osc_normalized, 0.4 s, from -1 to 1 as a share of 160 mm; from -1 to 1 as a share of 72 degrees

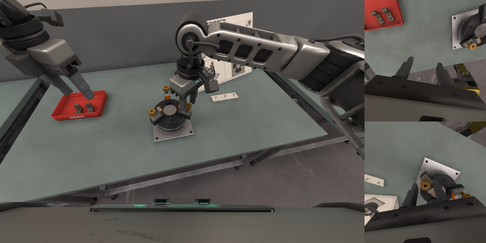R 403 -20 997, 1 0 -100, -72 69 -1, 38. L 359 277 1090, 0 0 -100, -24 -97 0, 60. Base. Head 0 55. Camera 112 0 1308, 57 0 -82, 0 -100 0

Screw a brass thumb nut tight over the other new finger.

[0.000, 0.000, 0.000, -0.001, 0.004, 0.369, 0.32, 0.000, 0.000, 0.000, 0.000, 0.000, 0.000, -0.08, 0.000, 0.000, 0.000, 0.000, 0.000]
